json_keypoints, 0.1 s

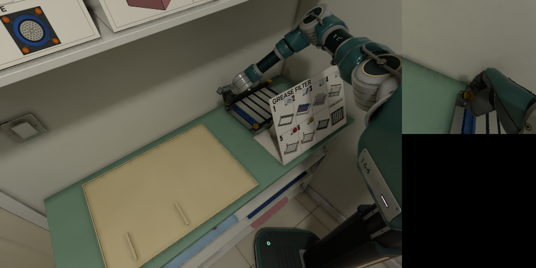R 367 -618 904, 1 1 -100, 43 -90 0, 6, tips 14 32 124, 17 62 124, 6 45 62, -10 43 56, -22 41 51. Base. Camera 416 225 1649, 8 -65 -76, -100 -4 -7
{"arm": {"points": [366.3, -619.0, 1023.8, 361.6, -606.6, 903.8, 372.6, -629.8, 903.7], "thumb": [14.4, 32.5, 123.6], "index": [16.5, 61.7, 124.5], "middle": [6.5, 44.6, 62.5], "ring": [-9.9, 42.8, 55.8], "little": [-21.6, 41.3, 51.1]}, "base": [0.0, 0.0, 0.000]}

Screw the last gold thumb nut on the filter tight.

{"arm": {"points": [362.8, -620.9, 1023.5, 358.5, -611.4, 903.6, 366.9, -629.6, 903.5], "thumb": [22.5, 61.1, 111.5], "index": [20.4, 36.5, 113.4], "middle": [6.4, 44.7, 62.5], "ring": [-10.0, 43.0, 55.4], "little": [-20.9, 40.5, 51.8]}}
